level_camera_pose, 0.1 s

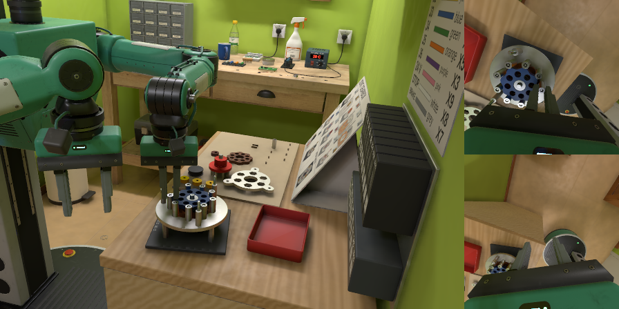R -203 321 501, 0 100 0, -96 0 -28, 46. L -107 406 701, 1 100 0, -99 1 -12, 13. Camera 503, 2 41 91, 100 -6 0
R449580375500600500404500472046 L473602425501600500401501488013

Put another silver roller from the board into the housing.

L473602425501600500401501488028
